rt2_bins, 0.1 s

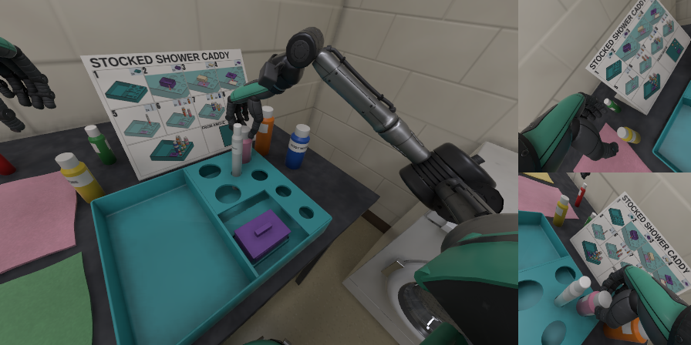R 559 -202 148, 2 -1 -100, 79 61 1, 26, tips 15 25 124, 21 66 125, 4 66 125, -12 60 121, -28 63 109. L 585 156 230, 0 0 -100, -98 22 0, 58, tips 15 -10 125, 21 -83 125, 3 -83 125, -12 -84 122, -27 -86 109. Base. Head -26 32. Camera 178 -39 396, 63 -37 -68, -42 -90 10

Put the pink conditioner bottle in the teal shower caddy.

0 128 128 127 128 128 128 226 128 128 128 128 128 128 128 128 128 128 128 128 128 128 128 128 128 128 128 128 128 99 128 128 128 128 128 128 128 128 128 128 128 128 128 128 128 128 128 128 128 128
